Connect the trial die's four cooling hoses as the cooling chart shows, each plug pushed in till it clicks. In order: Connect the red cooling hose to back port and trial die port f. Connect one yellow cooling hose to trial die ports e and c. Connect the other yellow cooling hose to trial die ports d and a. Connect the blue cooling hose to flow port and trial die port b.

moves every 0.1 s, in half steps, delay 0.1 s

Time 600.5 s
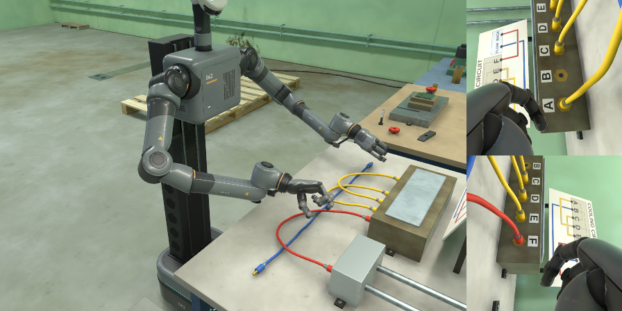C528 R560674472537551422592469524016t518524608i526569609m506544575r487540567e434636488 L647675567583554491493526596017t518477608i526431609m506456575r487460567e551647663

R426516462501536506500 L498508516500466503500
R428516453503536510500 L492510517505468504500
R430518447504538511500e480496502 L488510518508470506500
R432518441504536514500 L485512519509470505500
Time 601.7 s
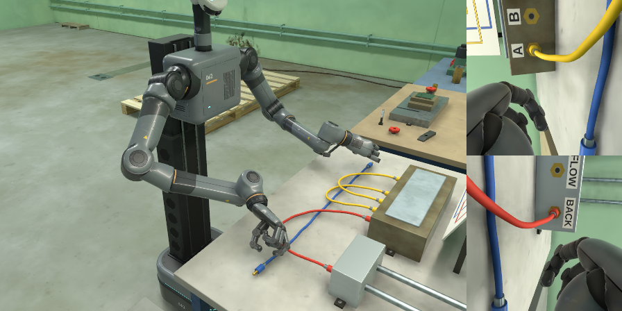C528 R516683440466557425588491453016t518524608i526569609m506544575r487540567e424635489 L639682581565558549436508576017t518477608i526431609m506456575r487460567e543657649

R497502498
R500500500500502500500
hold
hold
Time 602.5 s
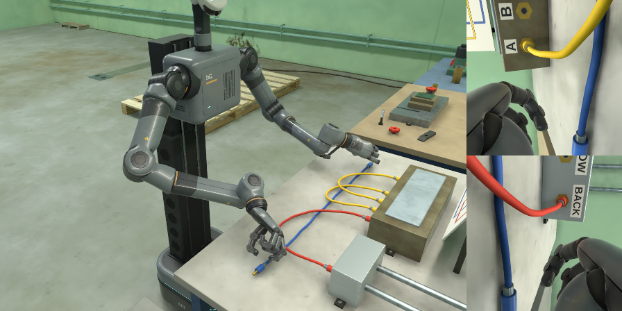C528 R514686439462557428585492449016t518524608i526569609m506544575r487540567e426637491 L640686582564558550435508575017t518477608i526431609m506456575r487460567e543657649

R497538500 L505540504
R499532502t500502500i500497500 L502532501t500497500i500503500
R499524502t499505500i499495500 L499524502t499495500i499505500
R500518500 L500516500
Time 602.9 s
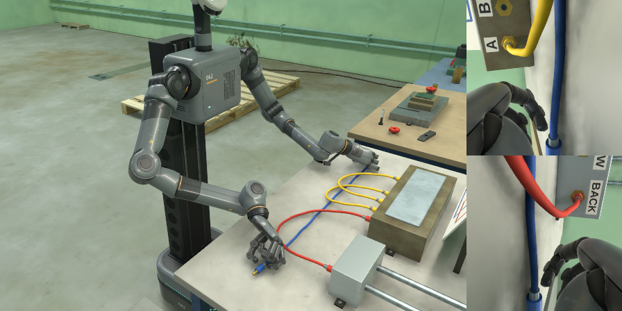C528 R514694439459558429583492445015t518524608i526568609m506544575r487540567e428641493 L641694583564558550435507575015t518476608i526432609m506456575r487460567e542658648

R500510500i500495500 L500510500i500505500
Ri499495500 L500506500t500498500i499505500
Rt500501500
Rt500502500i499495500 L499506502t500498500i499505500
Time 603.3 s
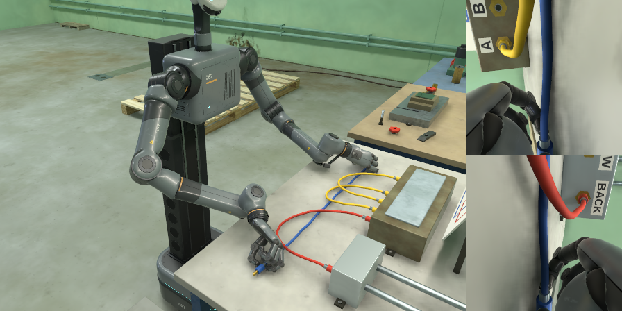C528 R514695439459557429583492446008t517529608i525562609m506544575r487540567e429641493 L641695582565558550435508575008t517471608i525438609m506456575r487460567e542658648

Rt500503500i499495500 Lt500497500i499505500
Rt500503500 Lt500497500
Rt501501499i500498499 Lt501499499i500502499
Rt502506496i500494496m500500498r500501498 Lt501495497i499506497m500500498r500500498
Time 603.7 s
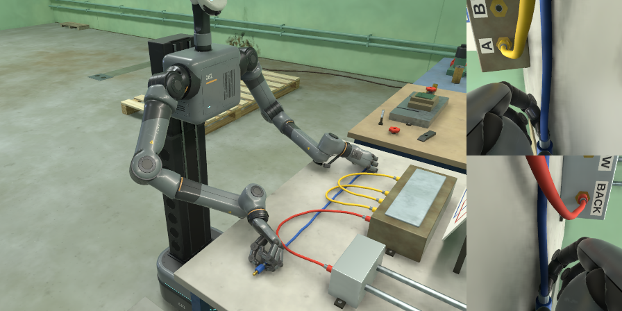C528 R514695439459558429584492446005t517530609i525559609m506544575r487540567e429641493 L641695582565558550435508575005t517470608i525441609m506456575r487460567e542658648

Rt502511494i499490493m500500497r500500497 Lt502490495i499510494m500500497r500500497
Rt502513494i499489494 Lt502488495i499511494
Rt502514494i499488493m500500497r500500497 Lt502487494i499513493m500500497r500500497
Rm500500497r500500497 Lm500500497r500500497
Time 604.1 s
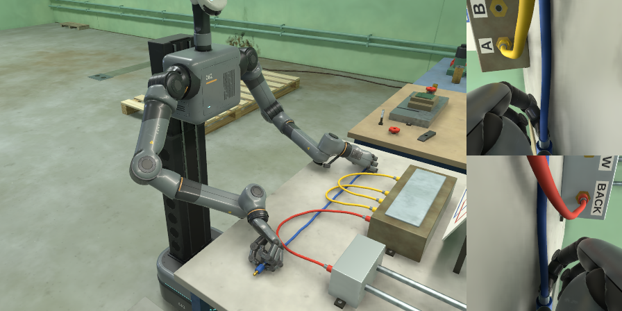C528 R514695439459558429583492446005t516530607i525559608m506544572r487540564e429641493 L641695582565558550435508575005t516470608i525441608m506456572r487460564e542658648

R500502500499500502500i499487493m500500497r500500497 L499502502t503486494m500500497
R499496502m500500497r500500497 L499498502501498498500i499513493m500500497r500500497
R495490506496500502500 L493490505502498497500
R487482513495500503500t504512495i499489494m500500497r500501497 L483482509504500495500t504488495i499511494m500500497r500500497
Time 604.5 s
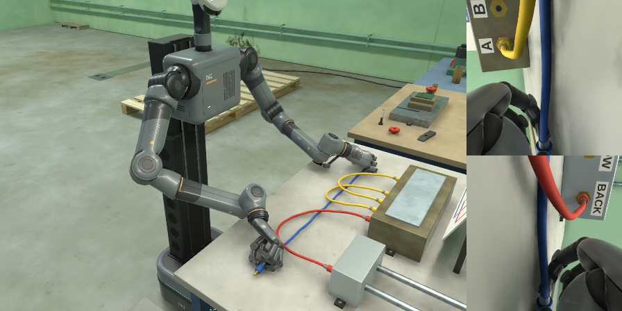C528 R514695440459557429584492446004t515530607i525558609m506544568r487540560e428641493 L640695582565557550434508575004t515469608i525442609m506456568r487460561e541658648

R473482527495500503500t504508497i500492496m500500497e478490498 L468480521504500495500t504492497i500508496m500500497r500499497
R457484538495500503500t504506498i500494497m500500497r500501498e463486501 L454484535504500495500t504494498i500506497m500500497
R446488546m500500497r500501498e454488507 L444488545t503493497m500500497
R436492552t502508497i499492496m500501498e446486511 L436494552501500498500t502492497i499508496m500499498r500499499
